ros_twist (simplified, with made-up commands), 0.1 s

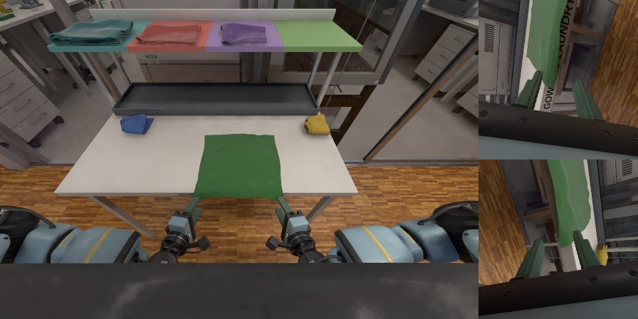R 405 -138 798, 92 20 -34, 35 0 94, 44. L 406 143 797, 92 -20 -34, -34 1 -94, 47. Base. Head 0 52. Camera 170 0 1346, 62 0 -78, 0 -100 0

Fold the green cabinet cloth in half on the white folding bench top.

right_twist: {linear: {x: 0.000, y: 0.000, z: 0.000}, angular: {x: 0.00, y: 0.00, z: 0.00}}
right_gripper: {position: 0.044}
left_twist: {linear: {x: 0.000, y: 0.000, z: 0.000}, angular: {x: 0.00, y: 0.00, z: 0.00}}
left_gripper: {position: 0.044}
cmd_vel: {linear: {x: 0.000, y: 0.000}, angular: {z: 0.00}}
head: {pan: 0.00, tilt: 0.00}
